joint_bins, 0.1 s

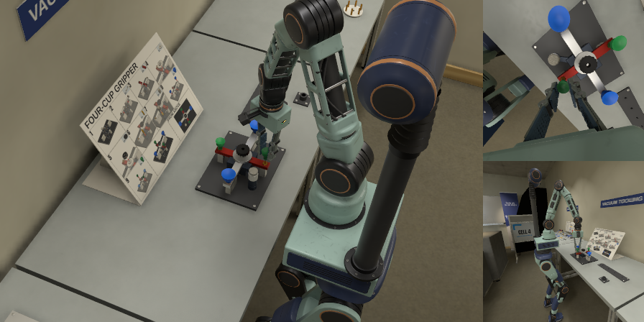R joints 6 17 -32 141 20 26 57, 269 -178 118, 0 0 -100, 93 -37 0, 24. Torso joints 387. Base. Camera -70 937 1424, 23 -61 -76, -92 -39 4

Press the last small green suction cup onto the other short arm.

128 128 128 128 128 128 128 0 128 128 128 128
